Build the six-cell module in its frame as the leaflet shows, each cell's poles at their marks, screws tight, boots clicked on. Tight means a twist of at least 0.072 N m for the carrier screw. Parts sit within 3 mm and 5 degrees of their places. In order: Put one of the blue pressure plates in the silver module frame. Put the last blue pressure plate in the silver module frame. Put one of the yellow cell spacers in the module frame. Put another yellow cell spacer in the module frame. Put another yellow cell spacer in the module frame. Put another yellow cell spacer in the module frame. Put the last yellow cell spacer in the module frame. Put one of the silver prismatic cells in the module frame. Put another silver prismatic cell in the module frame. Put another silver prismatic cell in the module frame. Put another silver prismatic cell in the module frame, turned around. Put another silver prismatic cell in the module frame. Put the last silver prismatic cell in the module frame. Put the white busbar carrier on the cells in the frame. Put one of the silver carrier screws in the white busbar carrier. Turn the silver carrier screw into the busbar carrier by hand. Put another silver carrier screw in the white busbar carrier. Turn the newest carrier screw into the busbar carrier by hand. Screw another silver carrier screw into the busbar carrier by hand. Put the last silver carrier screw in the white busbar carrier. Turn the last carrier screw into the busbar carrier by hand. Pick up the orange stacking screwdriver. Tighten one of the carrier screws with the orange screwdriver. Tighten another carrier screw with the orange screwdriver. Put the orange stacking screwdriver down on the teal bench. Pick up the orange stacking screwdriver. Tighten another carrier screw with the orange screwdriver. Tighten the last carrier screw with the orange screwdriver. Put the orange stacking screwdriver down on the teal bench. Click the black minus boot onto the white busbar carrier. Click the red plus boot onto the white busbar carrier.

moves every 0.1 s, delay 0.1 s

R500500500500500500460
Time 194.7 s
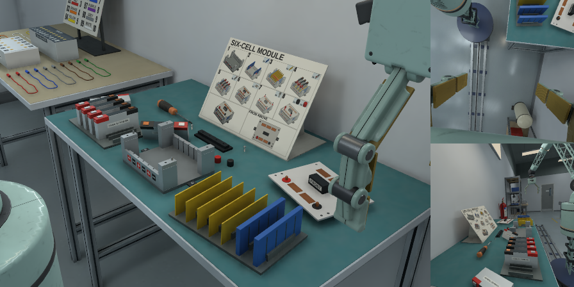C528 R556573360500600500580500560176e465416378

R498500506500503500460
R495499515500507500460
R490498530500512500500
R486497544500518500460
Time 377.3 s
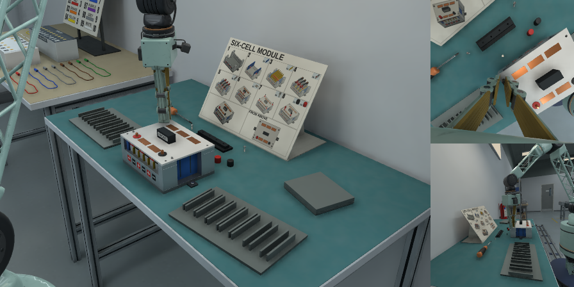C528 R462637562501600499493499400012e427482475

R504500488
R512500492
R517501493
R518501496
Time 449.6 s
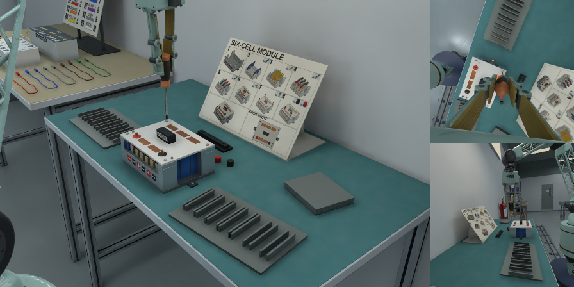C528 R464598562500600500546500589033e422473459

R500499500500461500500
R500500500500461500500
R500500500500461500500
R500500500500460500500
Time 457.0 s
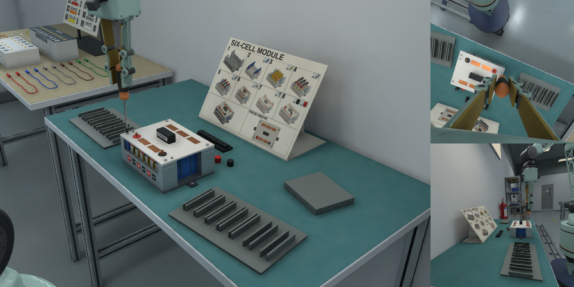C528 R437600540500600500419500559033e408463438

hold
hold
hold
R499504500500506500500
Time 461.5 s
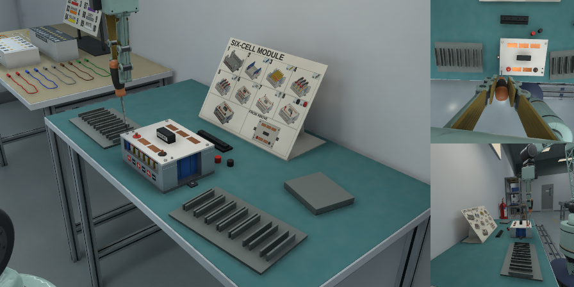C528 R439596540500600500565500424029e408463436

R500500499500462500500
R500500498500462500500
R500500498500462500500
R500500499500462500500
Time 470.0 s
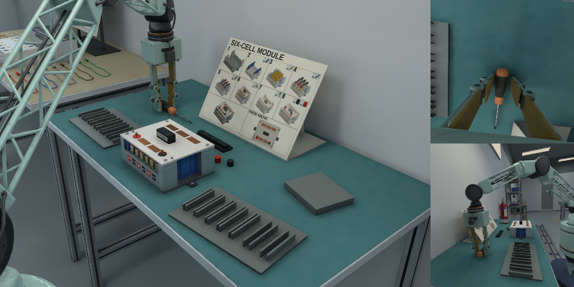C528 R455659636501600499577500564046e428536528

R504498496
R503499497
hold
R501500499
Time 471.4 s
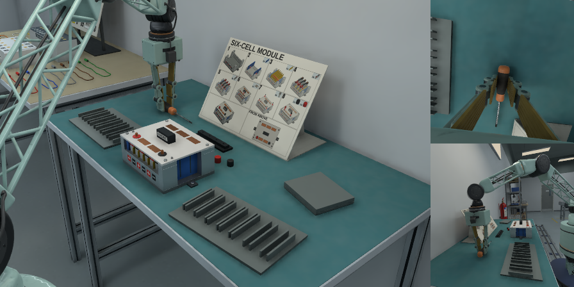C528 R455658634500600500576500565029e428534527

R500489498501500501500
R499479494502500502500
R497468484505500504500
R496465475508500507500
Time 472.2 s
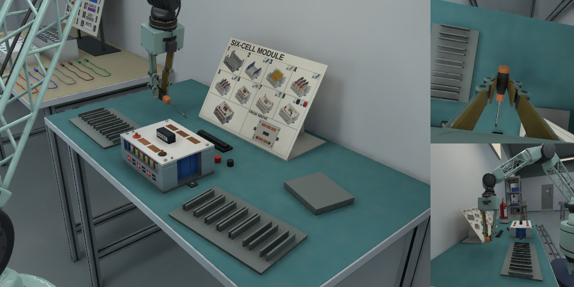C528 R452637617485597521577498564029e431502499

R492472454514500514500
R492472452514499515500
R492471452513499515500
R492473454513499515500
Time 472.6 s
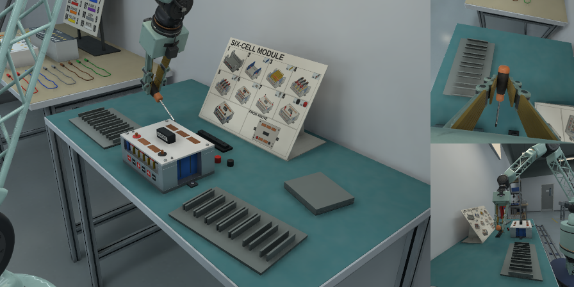C528 R448626597469585542578497563029e434484475

R492475459512499513500
R494482470509499510500
R496488481505499507500
R498495492501498504500
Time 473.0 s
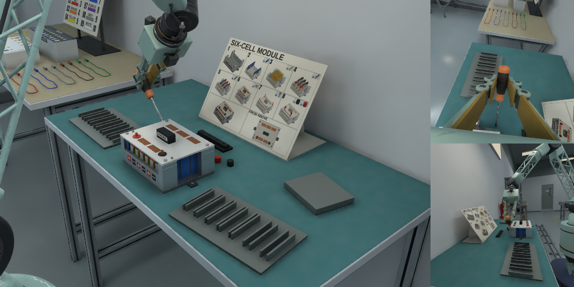C528 R446617584459573555579498562029e436478461

R499499498
hold
hold
R502499498
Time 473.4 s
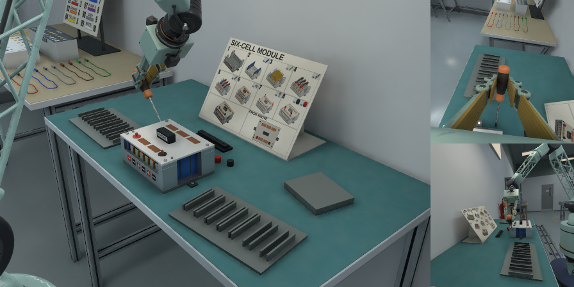C528 R446617583456572554578500563029e437478462

R503500496
R504499495
R503499495498500499500
R503497495495500497500
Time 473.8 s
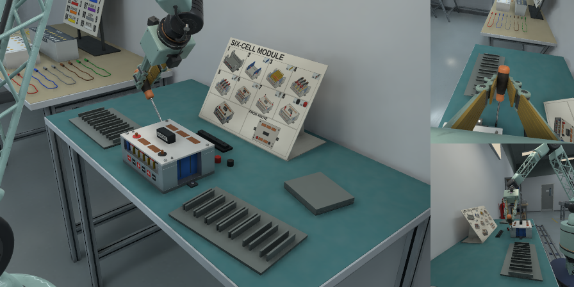C528 R447617582457572554578500563029e437478461

R503495495493500495500
R504493494490500492500
R505492493489500490500
R506492493488500489500
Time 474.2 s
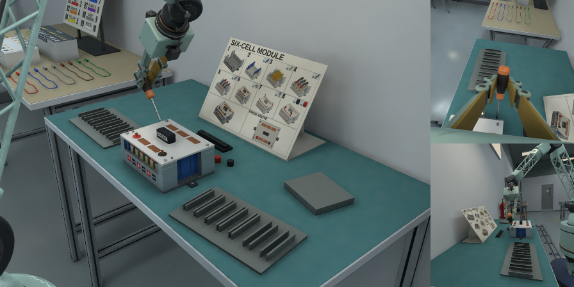C528 R449614579463581545578500563029e433475459

R506492493487500489500
R507492493486500489500
R507492492486500488500
R507494491486500488500
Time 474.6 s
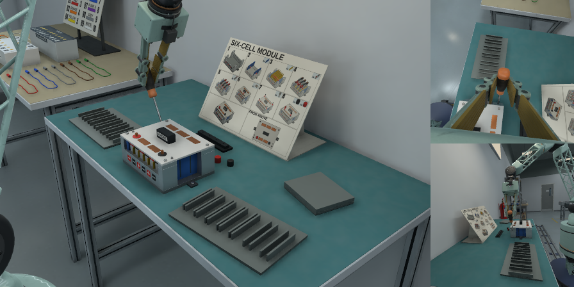C528 R452611576476593529578500563029e427474459

R506494491486500488500
R507495491486500488500
R507496491486500489500
R507497492486500489500
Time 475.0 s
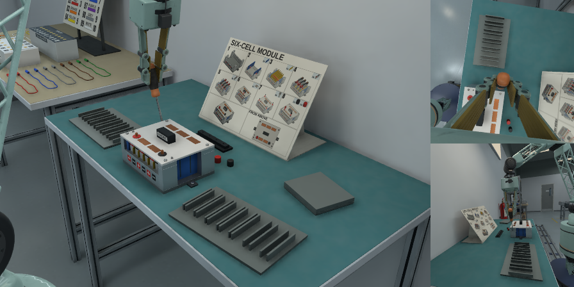C528 R455609572491599511578500563029e423475463

R506499492487500490500
R505500492488500490500
R505500493489500491500
R503499495491499493500
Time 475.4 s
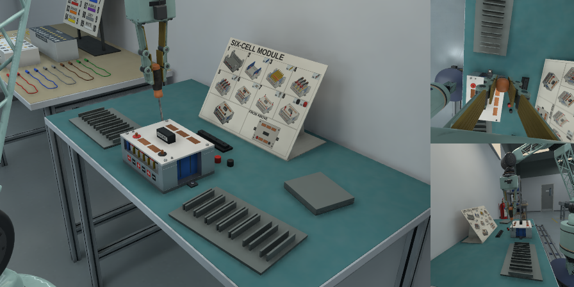C528 R457608569504600495578499562029e420478469

R503500496493499495500
hold
R500500499
R498497501
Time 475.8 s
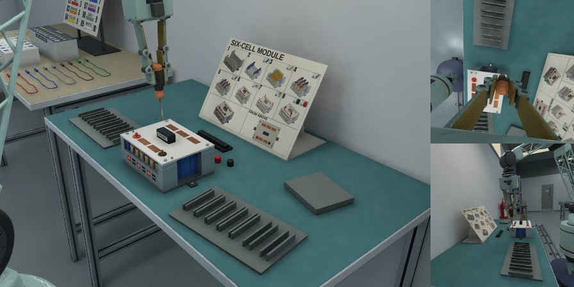C528 R458608568509599490578500563029e419479472

R497490503501500501500
R499476501503500502500
R502463496505500504500
R501460491505500505500
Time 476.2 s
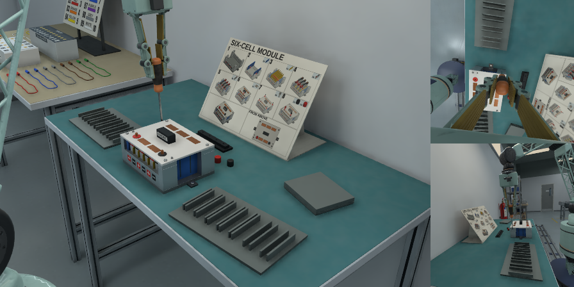C528 R458599568506600493577499563029e419477467

R498467488504500505500
R490482479502499503500
R482493469501498501500
R474499460501497501500
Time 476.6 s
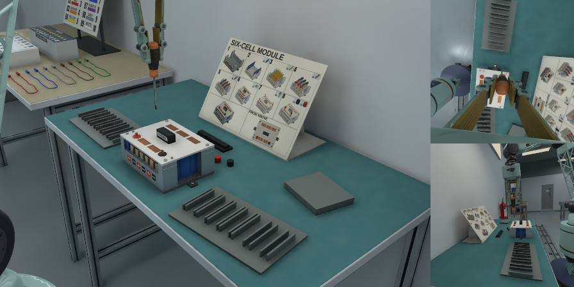C528 R454590560502600499577500564029e416470454

R471499455500496501500
R472499455500496502500
R475500460499496502500
R482502471
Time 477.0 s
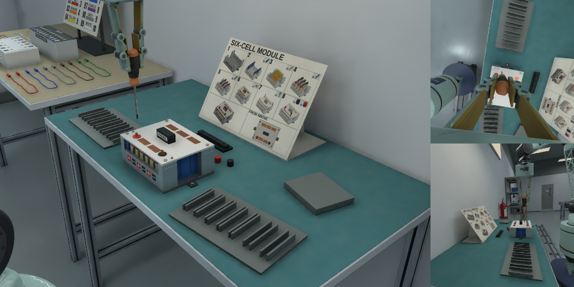C528 R442590541502600502573498569029e409463435

R488507483498499502500
R495514493
R499517498
R500512500
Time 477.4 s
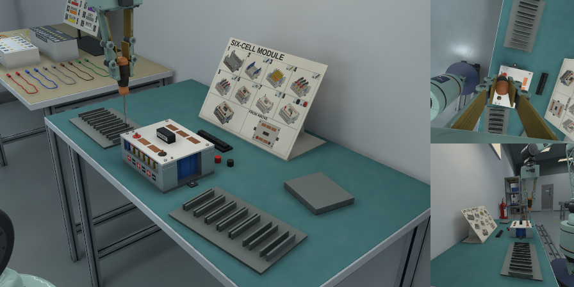C528 R439595537500600500572500569029e408462434

R500504500
hold
hold
R499500506
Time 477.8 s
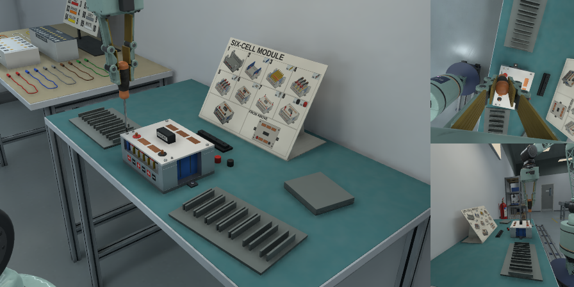C528 R439596537500600500572500569029e408462434

R497501511
R497502511
R498502508
R499502504
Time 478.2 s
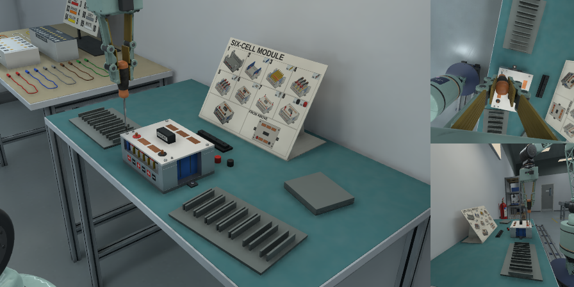C528 R438597541500600499572501569029e409463438

R500503501501500500500
R500503500
R500503500
R500503500
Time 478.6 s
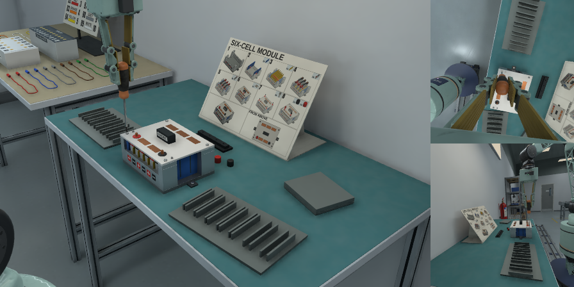C528 R438598541500600500572500569029e409463438

R500503500
R500503500
R500504500
R500503500
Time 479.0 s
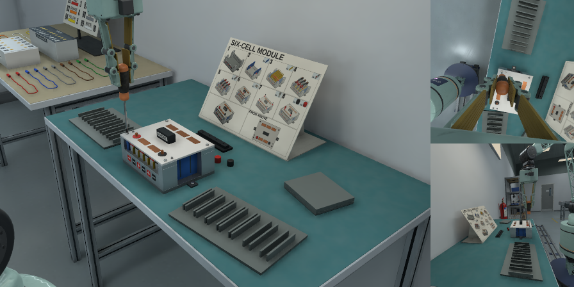C528 R438599541500600500572500569029e409464439

R500504500
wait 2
R500504500500505500500
R500504500500512500500
R500504500500521500500
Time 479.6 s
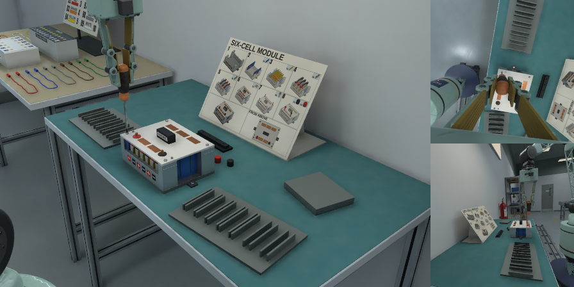C528 R438599541500600500578500563029e409464439

R501503500500529500500
R501503500500533500500
R500503499500534500500
R500503499500535500500
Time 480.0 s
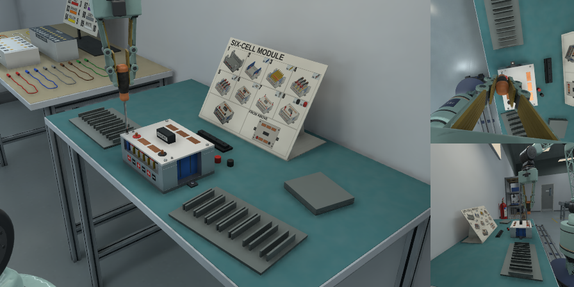C528 R438599541500600500597500525029e409464439

R500500500500495500500
hold
hold
hold
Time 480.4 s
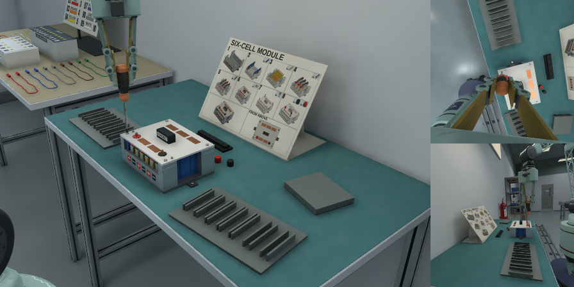C528 R438599541500600500595500530029e409464439

hold
R500502500500503500500
R500503500500507500500
R500503500500512500500
R500503500500516500500
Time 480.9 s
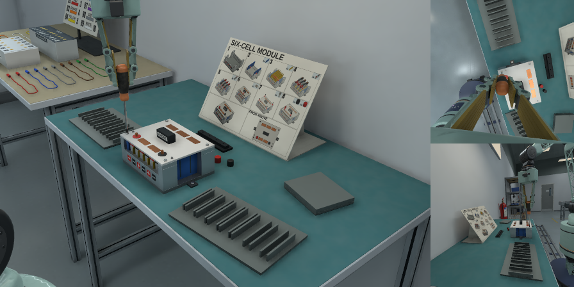C528 R438599541500600500597500523029e409464439

R500503500500518500500
R500503500500519500500
R500500500500500500500
hold
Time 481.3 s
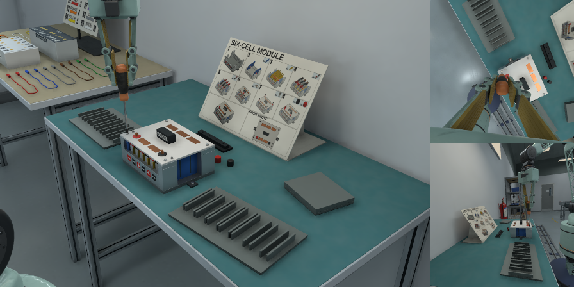C528 R438599541500600499600500502030e409464439

hold
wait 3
R500499500
R500497500
R500495500
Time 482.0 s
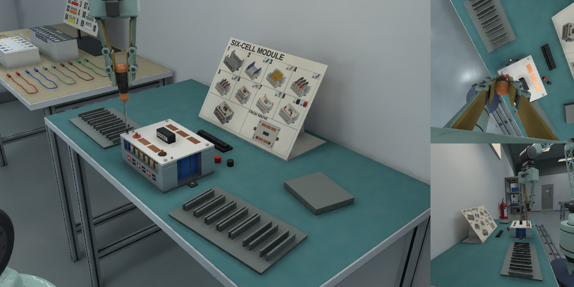C528 R438599541500600499600500509030e409464439

R500494500
R502489498500497500500
R504484495500492500500
R509487487500483500500
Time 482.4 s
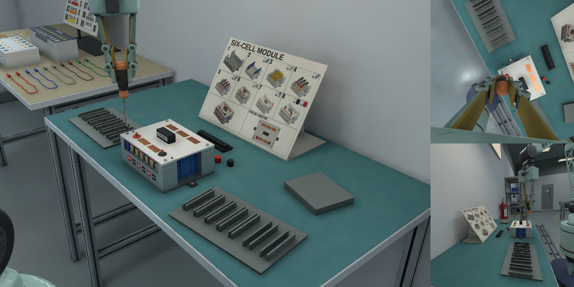C528 R439596540500600500599500512030e408463436

R515494480500474500500
R518499475500468500500
R519499474499465500500
R519499473499464499500
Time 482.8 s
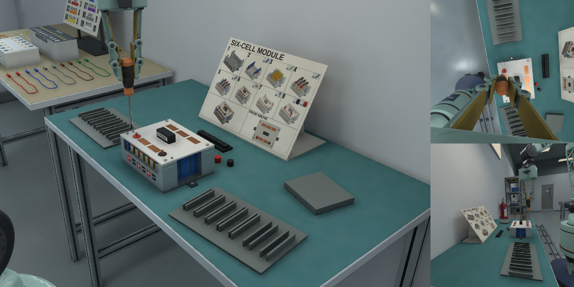C528 R445593532499600501587500549030e409461428

R520499474499464499500
R520500473499464499500
R520500474499464499500
R520500473499464498500
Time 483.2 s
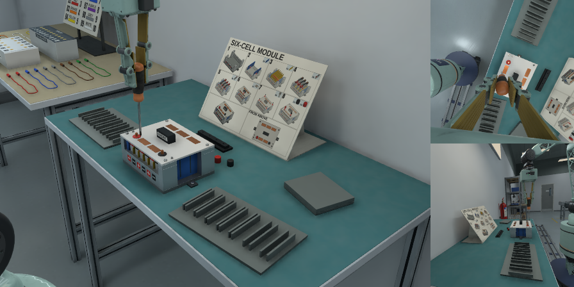C528 R453593520499600501549500587030e409459421

R520499474499465498500
R519499474499466498500
R518501476498468499500
R515502479498472499500
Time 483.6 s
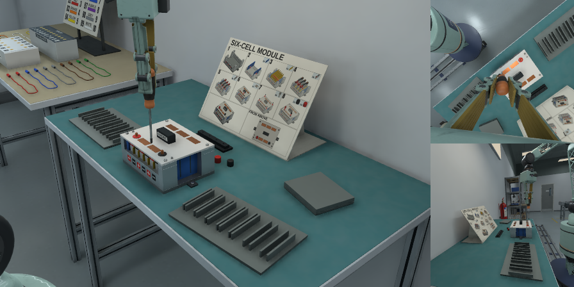C528 R462593509499600501500499600030e409458415

R511507486498480499500
R506511491499489499500
R503508497499495499500
hold
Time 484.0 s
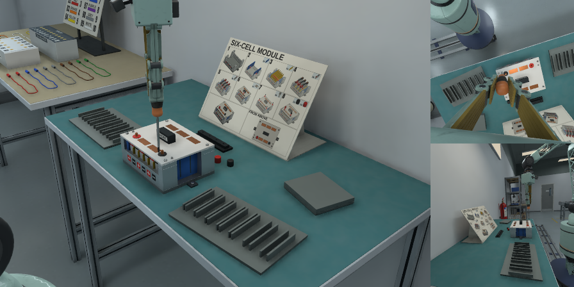C528 R466596504499600500475500597030e410458415

hold
hold
R504501497
R508502495
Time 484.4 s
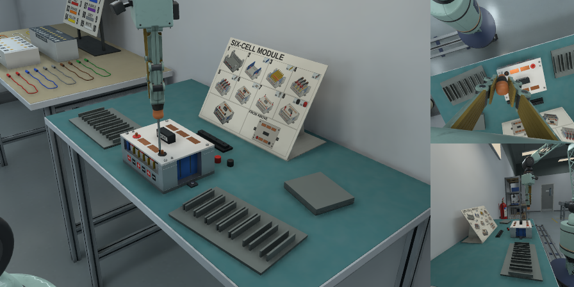C528 R466596504500600500474500597030e410458415

R509502495
R506502496
R503502498
R501503499
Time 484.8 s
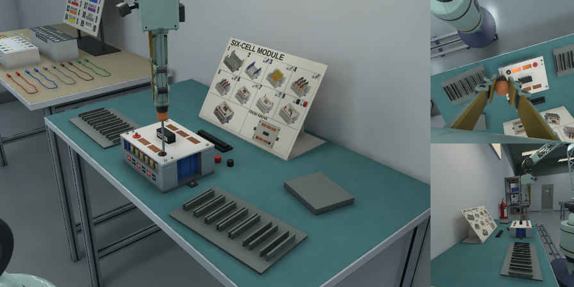C528 R469597502499600500474500597030e411459415

R500504500500500499500
R500504500
R500503500
R500503500
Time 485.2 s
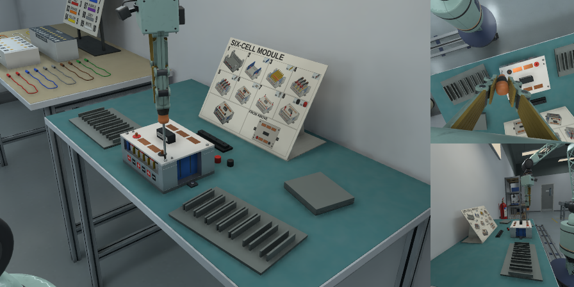C528 R469599502500600500474500597030e411459415

R500503500
R500504500
hold
hold
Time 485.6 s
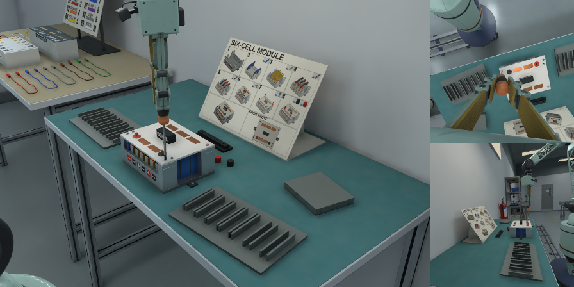C528 R469599502500600500474500597030e411459415

R500504500500506500500
R500504500500512500500
R500504500500521500500
R500504500500529500500
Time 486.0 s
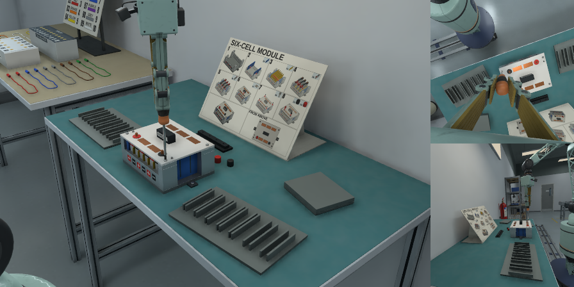C528 R469599502501600500486500599030e411459415

R500504501500533500500
R500503501500533501500
R501503501500533501500
R500503500501534501500
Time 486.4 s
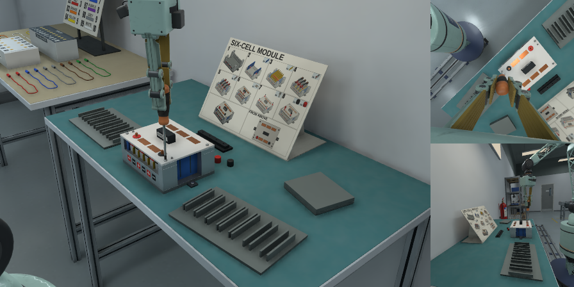C528 R469599502501600500532500595030e411459416

R500503500501534500500
R500503500500534500500
R501503501500534501500
R501503500501534501500
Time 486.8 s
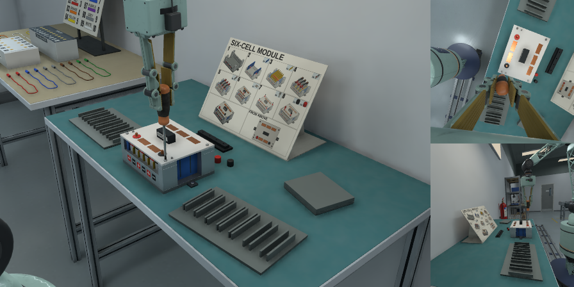C528 R469599502501600500572500569030e412459416

R500503500501535500500
R500503500501535500500
R500503500500535500500
R501503500500533501500
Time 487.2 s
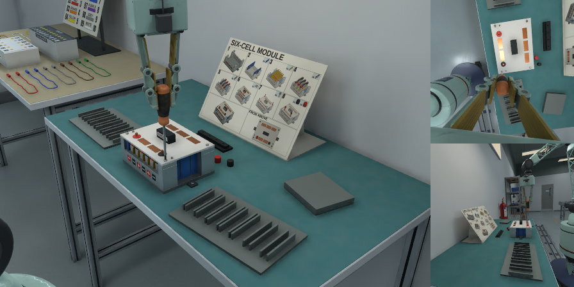C528 R470599502501600500596499528030e411459416

R500503500501522500500
R500500500500496500500
hold
hold
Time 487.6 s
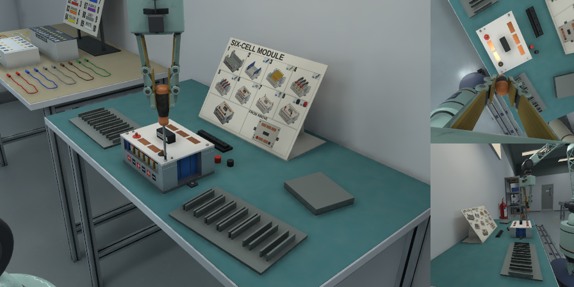C528 R470599502501600500599499515030e411459416

R500500500500501500500
hold
hold
R500501500500502500500
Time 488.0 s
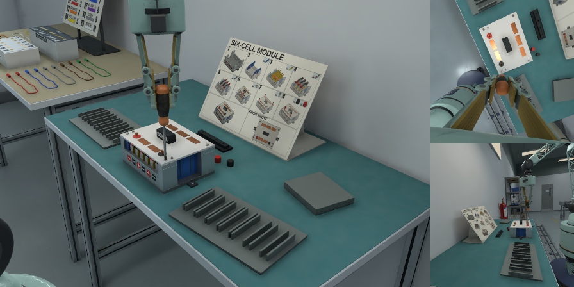C528 R470599502501600500599499514030e411459416

R500503500500504500500
R500503500500507500500
R500503500500510500500
R500503500500512500500
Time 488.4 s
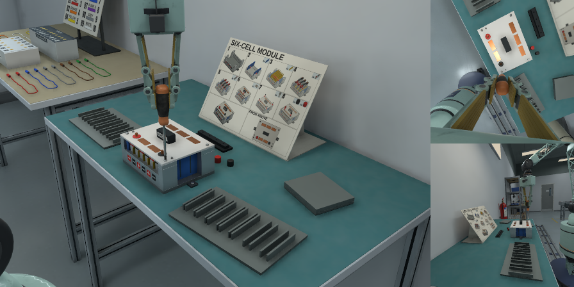C528 R470599502501600500600499507030e412459416

R500503500500512500500
R500500500500498500500
hold
hold
